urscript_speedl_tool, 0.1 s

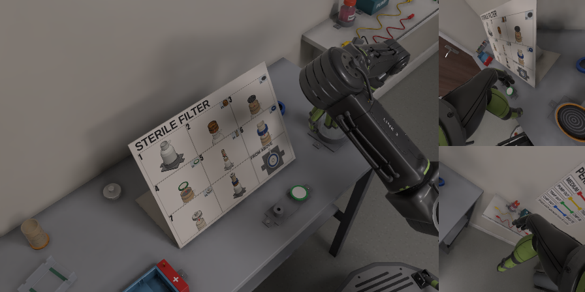R 652 680 1057, 0 100 0, -60 0 80, 96, tips 15 -12 123, 21 106 124, 4 106 125, -13 107 122, -28 104 102. L 274 827 774, -2 100 0, 94 2 33, 62, tips 15 -8 124, 24 -85 125, 6 -86 126, -10 -40 66, -21 -39 59. Base. Camera 1792, 0 76 65, 100 0 0

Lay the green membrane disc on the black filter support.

speedl(in_tool([0.000, 0.000, 0.000, 0.00, 0.00, 0.00]), a=5) # right
rq_move(0) # right
set_thumb([0.000, 0.000, 0.000]) # right
set_index([0.000, 0.000, 0.000]) # right
set_middle([0.000, 0.000, 0.000]) # right
set_ring([0.000, 0.000, 0.000]) # right
set_little([0.000, 0.000, 0.000]) # right
speedl(in_tool([-0.133, -0.152, 0.094, 0.03, 0.03, 0.17]), a=5) # left
rq_move(90) # left
set_thumb([0.000, 0.000, 0.000]) # left
set_index([0.000, 0.000, 0.000]) # left
set_middle([0.000, 0.000, 0.000]) # left
set_ring([0.000, 0.000, 0.000]) # left
set_little([0.000, 0.000, 0.000]) # left
set_base([0.000, 0.000, 0.00])
